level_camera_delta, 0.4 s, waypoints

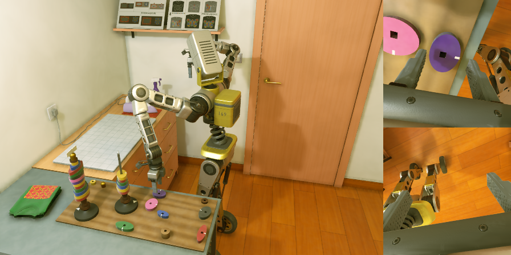R 5 638 1974, 0 100 0, 41 0 91, 110. L -192 989 1215, 0 100 0, 24 0 97, 60. Base. Camera 1894, -1 47 88, 100 2 0

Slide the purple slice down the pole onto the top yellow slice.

R500500500 L506538496500502501500 B500500500
